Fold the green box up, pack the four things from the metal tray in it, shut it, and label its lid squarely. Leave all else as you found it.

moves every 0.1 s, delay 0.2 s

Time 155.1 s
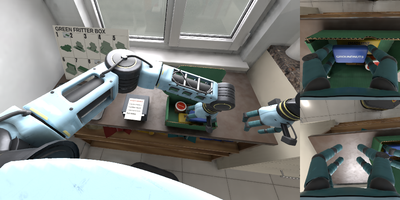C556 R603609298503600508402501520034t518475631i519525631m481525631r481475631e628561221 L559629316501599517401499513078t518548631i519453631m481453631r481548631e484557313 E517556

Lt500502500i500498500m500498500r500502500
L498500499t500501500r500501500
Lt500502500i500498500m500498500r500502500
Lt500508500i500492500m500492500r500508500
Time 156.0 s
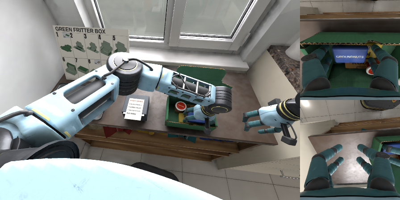C556 R603609298503600508402501520034t518475631i519525631m481525631r481475631e628561221 L559631316502599517401499513097t518556631i519443631m481444631r481556631e484557313 E517556

hold
hold
hold
L498499499
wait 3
L497474500t500499500i500501500m500501500r500499500
L496452500t500493500i500506500m500506500r500494500
L491446500t500497501i500503501m500502501r500498501e489472509
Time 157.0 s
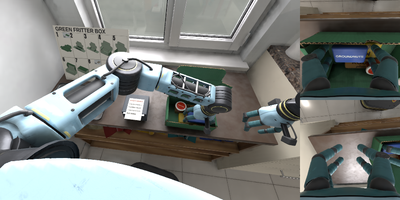C556 R603609298503600508402501520034t518475631i519525631m481525631r481475631e628561221 L559629316502599517401499513097t518556631i519443631m481444631r481556631e483556314 E517556

L485457501t500493501i500509501m500509501r500491501
L481472502t500490500i500510500m500509500r500491500
L479484503t500489499i500511499m500510499r500490499
L485492502t500489499i500510499m500509499r500491499
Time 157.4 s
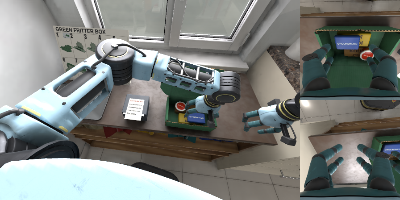C556 R603610298503600508402501520034t518475631i519525631m481525631r481475631e628561221 L556615317502599517401500513085t518550632i519449632m481449632r481551632e480550316 E517556

Lt500490500i500511500m500511500r500489500
Lt500494500i500505500m500510500r500490500
Lt500496500i500505500m500505500r500495500
Lt500499500i500501500m500501500r500500499
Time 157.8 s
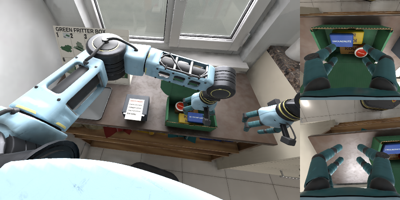C556 R603610298503600508402501520034t518475631i519525631m481525631r481475631e628561221 L552612317502599517401500513059t518537631i519461631m481461631r481539631e475548319 E517556

Lt500494499i500509499m500507499r500493499
R499497499 L498497499t500498500i500504500m500504500r500496500
R499491499e500494501 L498491499t500494500i500510499m500511499r500489499e501491500
R499483499e500486501 L499483499t500502500i500499500m500499500r500501500e501484500
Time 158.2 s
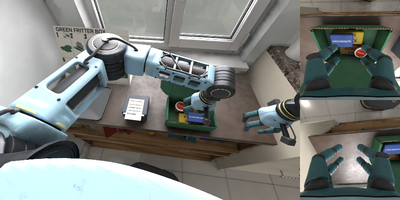C556 R603610298503600508402501520034t518475631i519525631m481525631r481475631e628561221 L552612317502599517401499513050t518532630i519466631m481467631r481534631e475548319 E517556

R499474500e500479502 L499474500t500502500m500497500e501477499
R498470499e500476502 L499471500e501475500
R498472499e500477502 L498472500e501475500
R499476499e500479501 L498476499e501478500
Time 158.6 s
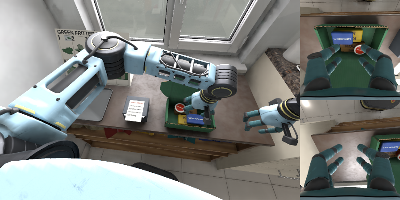C556 R603608298503600508402501520034t518475631i519525631m481525631r481475631e628560221 L552611317502599517401499513049t518533631i519468631m481468631r481532631e475546319 E517556

R499479500e500480501 L499479499e501480499
R499480500e499480501 L499480499e502480499
R499476499e499477501 L499476500e501477499
R499476499e500475500 L499476500e501475499
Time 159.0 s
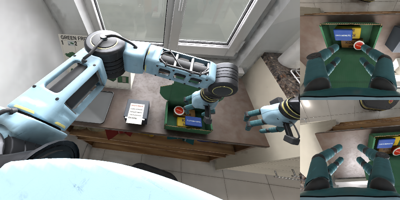C556 R603608298503600508402501520034t518475631i519525631m481525631r481475631e628560221 L552610317502599517401499513050t518533631i519467631m481467631r481533631e475546319 E517556

R499479499e500477500 L499480499e501478499
Re500485500 L499488499e502486499
hold
hold
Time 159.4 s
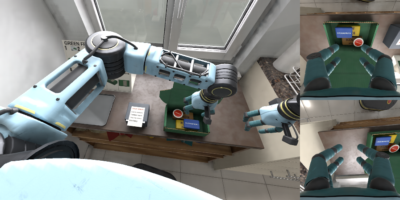C556 R603609298503600508402501520034t518475631i519525631m481525631r481475631e628561221 L552612317502599517401499513050t518533631i519467631m481467631r481533631e475547319 E517556

hold
L498499499
B496493506
B488480516
B481466527
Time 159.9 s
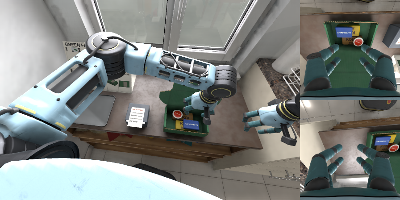C556 R603609298503600508402501520034t518475631i519525631m481525631r481475631e629561221 L552612317502599517401499513050t518533631i519467631m481467631r481533631e475547318 E517556

B476457534
B473452538
B474452538
B477457534
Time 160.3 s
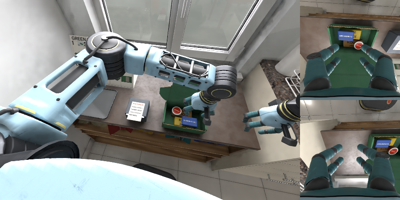C556 R604609298503600508402502520034t518475631i519525631m481525631r481475631e629560220 L552612316502599517401500513050t518533631i519467631m481467631r481533631e476547318 E517556

B482467527
B488481516
hold
hold
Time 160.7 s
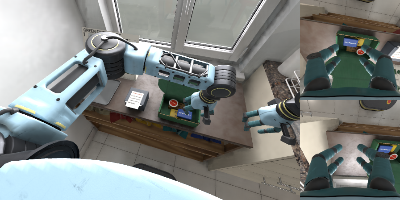C556 R603610299502600508402501520034t518475631i519525631m481525631r481475631e627561223 L551612318501599517401499513050t518533631i519467631m481467631r481533631e473547319 E517556

hold
hold
hold
hold
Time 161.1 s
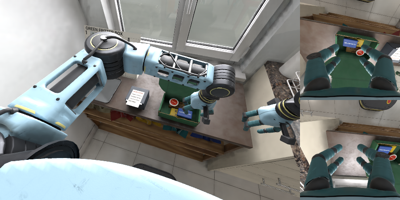C556 R603609298503600508402502519034t518475631i519525631m481525631r481475631e629561221 L552612317502599516401500513050t518533631i519467631m481467631r481533631e476547318 E517556

hold
hold
hold
hold
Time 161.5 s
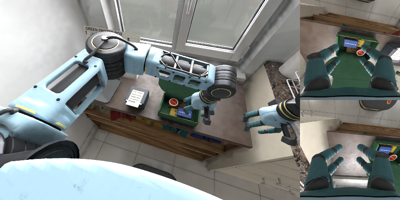C556 R603609298503600508402501520034t518475631i519525631m481525631r481475631e628561221 L551612317502599517401499513050t518533631i519467631m481467631r481533631e475547319 E517556

hold
hold
R483500511502501499500t500499500i500502500m500502500r500499500 L480511512501502498500t500498500i500502500m500503500r500497500
R467501524503502499500t500497500i500503500m500503500r500497500 L462523526501505496500t500497500i500505500m500505500r500495500
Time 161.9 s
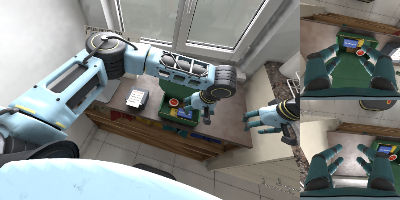C556 R603609298503600508402501520034t518475631i519525631m481525631r481475631e628561221 L552612317502599517401499513050t518533631i519467631m481467631r481533631e475547319 E517556

R454502534504503499500 L448532536501507494500t500496500i500504500
R451502537505504499500t500497500i500503500m500503500r500497500 L445534539501508493500t500495500i500505500m500505500r500496500
R451502535505504499500 L446534538501507494500i500504500m500505500r500496500e438510507
R453501533506504498500t500497500i500503500m500503500r500497500 L447534536502507494500t500496500i500504500m500505500r500496500
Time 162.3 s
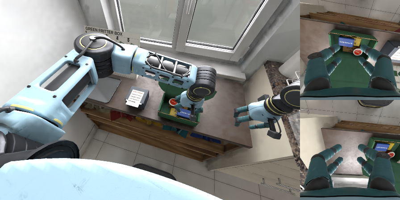C556 R593610306504599511402501522039t518472631i519527631m481527631r481473631e624570234 L540619326508598518402504519043t518530631i519470631m481471631r481529631e457551324 E517556

R453501533506503498500 L449534534502507494500t500496500i500504500m500505500r500496500
R452501534506503499500t500497500i500503500m500503500r500497500 L452535532501507495500t500496500i500504500m500504500r500496500
R451501535505503499500 L468536525501505496500t500499500i500502500r500498500
R452501535505503499500t500497500i500503500m500504500r500497500 L485538516t500495499i500508498m500509498r500492498
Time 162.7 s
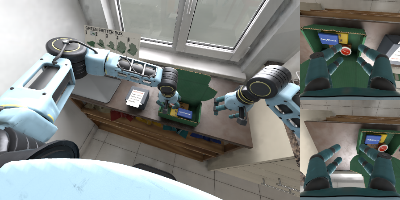C556 R577611319506598517404502526044t518470631i519530631m481530631r481470631e616577250 L523631338517597518404511527034t518525631i519475631m481476631r481525631e438555323 E517556

R453501534506503499500m500503500r500497500 L500538508t500498500i500502500m500501500r500498500
R456501531506503499500 L506535504t500496500i500506499m500506499r500494499
R469501520 L506524501t500498501i500502501m500502501r500498501
R484500510 Lt500497501i500503501m500503501r500497501
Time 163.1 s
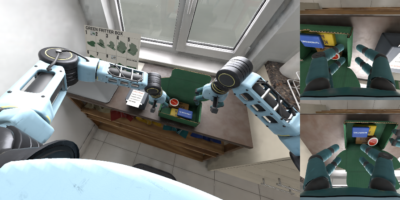C556 R561611331508597522405502530049t518467631i519532631m481533631r481467631e604580264 L518645344520596518406514531025t518521630i519480630m481481630r481520630e438561322 E517556

Lt500496501i500502501m500503501r500497501
R499499499 Lt500495500i500504500r500496500
L501499499t500494498i500508498m500509497r500492498
Lt500495500i500504500m500505500r500496500
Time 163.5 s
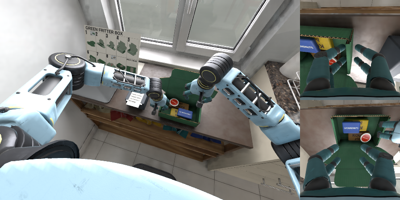C556 R555611335509597524405501532050t518466631i519533631m481533631r481467631e601580267 L519649345520596518406513531019t518517631i519483631m481484631r481517631e439563321 E517556

Lt500496500i500504500m500505500r500496500
Lt500497501i500502501m500498501r500498501
Lt500501500i500503501r500497501
Li500499501r500496501
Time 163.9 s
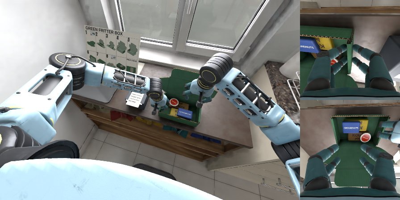C556 R555611335509597524405501532050t518466631i519533631m481533631r481467631e601580267 L519649345520596518406513531009t518513631i519487630m481488631r481512630e439563322 E517556

Li500499500r500498500
Lt500493497i500509496m500510496r500492496
Lt500487495i500518492m500519492r500484492
Lt500484493i500523488m500524488r500479488
hold
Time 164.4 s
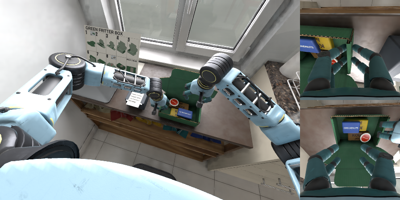C556 R555611335509597524405501532050t518466631i519533631m481533631r481467631e601580267 L519649345520596518406513530005t518510630i519489631m481488631r481509631e439563321 E517556

Li500521489m500522489
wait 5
L501499499
hold
hold
hold
R510488510 L507499497e508499501
R520475520 L515499495e516498502
R528466528499500500500 L521499493500499500500e520501501
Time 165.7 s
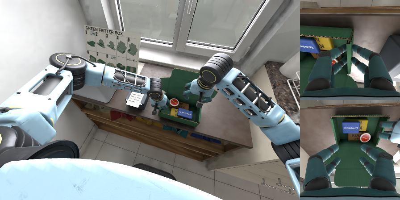C556 R555611335509597524405501531050t518466631i519533631m481533631r481467631e601579267 L519649345520596518406513531004t518510630i519490631m481489631r481509630e440563322 E517556

R531465529499499500500 L522499493
R531465530 L521499493
R529468532500499500500 L521499493
R525477539 L522499493
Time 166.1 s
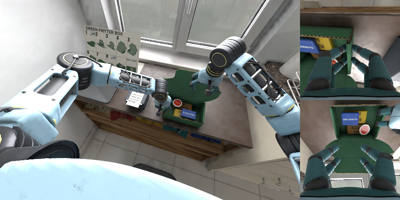C556 R563602343509597523405501531050t518466631i519533631m481533631r481467631e601574271 L525650343519596518405513530004t518510630i519490631m481489631r481509630e445564322 E517556

R521488542 L521499494500499500500
R514496531 L514499496
hold
R501499504
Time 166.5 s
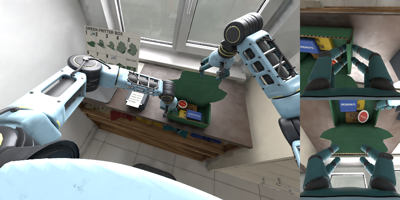C556 R572594356508597522405501530050t518466631i519533631m481533631r481467631e598565277 L532650341519596518405513529004t518510630i519490631m481489631r481509630e452565322 E517556

L500499498
hold
R500499499500500500500
hold
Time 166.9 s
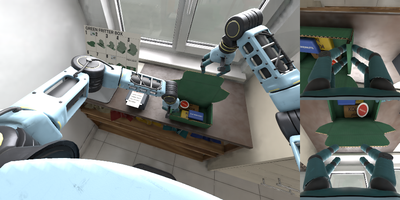C556 R574594361508597523405501530050t518466631i519533631m481533631r481467631e596564278 L534650341519596519405513529004t518510630i519490631m481489631r481509630e453566321 E517556

hold
hold
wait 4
R497513497502499499500
R496526495504499499500
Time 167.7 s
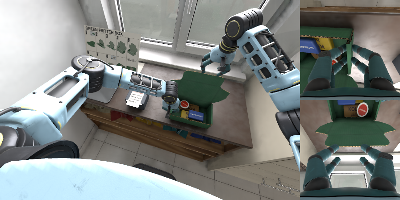C556 R574594361508597523405501530050t518466631i519533631m481533631r481467631e596564278 L534650341519596519405513529004t518510630i519490631m481489631r481509630e453566321 E517556

R496537495504499499500
R498540496
R499541497
R499539498502500499500
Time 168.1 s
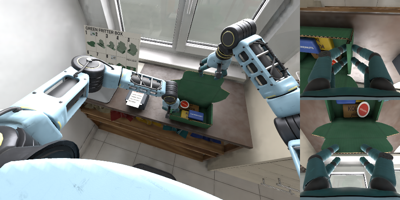C556 R573603360509596526404501529050t518466631i519533631m481533631r481467631e597570275 L534650341519596519405513529004t518510630i519490631m481489631r481509630e453566321 E517556

R499527496513500496500
R499514494525500492500
R498505491534500490500i500501501
R498503490538500489500
